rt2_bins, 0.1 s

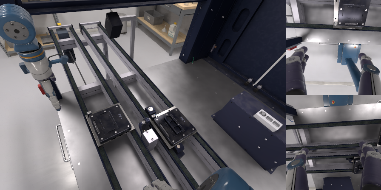R 632 -112 365, 0 0 -100, 1 100 0, 126, tips 0 -75 146, 12 74 147, -12 74 147. L 491 386 356, 0 0 -100, -1 -100 0, 126, tips 0 75 145, 12 -74 147, -12 -74 147. Camera 549 -55 759, 42 52 -74, 85 -52 11

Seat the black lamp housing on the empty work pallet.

0 128 128 122 128 128 128 0 128 128 128 128 128 128 128 128 128 128 128 122 128 128 128 0 128 128 128 128 128 128 128 128 128
